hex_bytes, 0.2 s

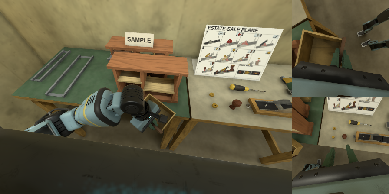R 449 237 229, 0 87 49, 98 -10 18, 36. L 35 477 203, 37 93 -1, -65 25 -72, 10. Base. Head 8 53. Camera 541, 0 80 61, 100 0 0

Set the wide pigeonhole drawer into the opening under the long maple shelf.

800800800800800800AD282B75F84885A80E644FF6800800800800800
